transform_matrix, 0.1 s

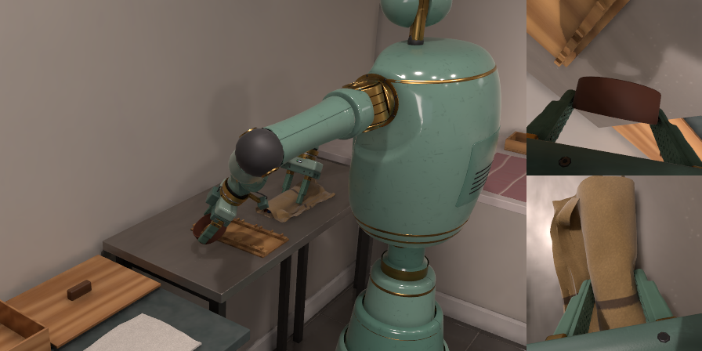R 374 0 880, 0 47 -88, 100 -1 0, 45. L 373 380 938, 57 8 -82, -51 82 -27, 84. Base. Camera -624 1520 1728, 54 -74 -40, -80 -60 3
right matrix: 0.008 1.000 0.005 0.374 0.883 -0.009 0.469 0.000 0.469 0.001 -0.883 0.880; gripper: 0.045
left matrix: -0.644 -0.511 0.569 0.373 -0.574 0.815 0.082 0.380 -0.506 -0.273 -0.818 0.938; gripper: 0.084
base: 0.000 0.000 0.000

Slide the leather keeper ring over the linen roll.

right matrix: 0.009 1.000 0.006 0.374 0.883 -0.010 0.469 0.000 0.469 0.001 -0.883 0.883; gripper: 0.039
left matrix: -0.651 -0.615 0.446 0.373 -0.700 0.713 -0.039 0.357 -0.294 -0.338 -0.894 0.946; gripper: 0.078
